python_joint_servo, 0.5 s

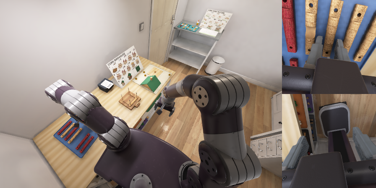R joints -37 24 16 109 0 31 37, 348 34 251, 0 0 -100, 0 -100 0, 94. L joints 84 47 40 81 1 12 -89, 98 555 49, 0 0 -100, -6 -100 0, 28. Torso joints 874. Base. Head 26 55. Camera 6 35 889, 52 25 -82, 44 -90 0
right.servo_j([-0.653, 0.422, 0.288, 1.897, 0.001, 0.535, 0.653])
right.gripper.move(0.094)
left.servo_j([1.471, 0.815, 0.697, 1.420, 0.022, 0.207, -1.552])
left.gripper.move(0.028)
torso.move(0.874)
base.move(0.000, 0.000, 0.000)
head.move(0.458, 0.954)

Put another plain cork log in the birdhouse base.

left.servo_j([1.479, 0.896, 0.705, 1.366, 0.025, 0.171, -1.563])
